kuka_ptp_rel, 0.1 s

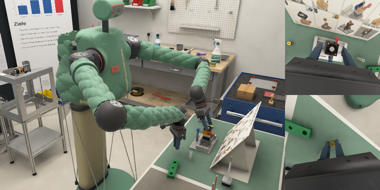R joints 88 40 -112 120 -105 70 -145, 610 -101 55, 0 1 -100, -74 67 0, 17. L joints 72 40 -86 118 -131 85 80, 727 79 133, 43 0 -90, 1 -100 0, 62. Torso joints 774. Base. Camera 1040 -1224 900, -46 79 -41, 86 51 1

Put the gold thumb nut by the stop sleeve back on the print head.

R: PTP_REL {A1 0.10, A2 0.01, A3 0.08, A4 0.04, A5 0.14, A6 0.09, A7 -0.02}
R: GRIP(11.1)
L: PTP_REL {A1 0.02, A2 0.75, A3 1.04, A4 0.29, A5 1.15, A6 0.65, A7 1.69}
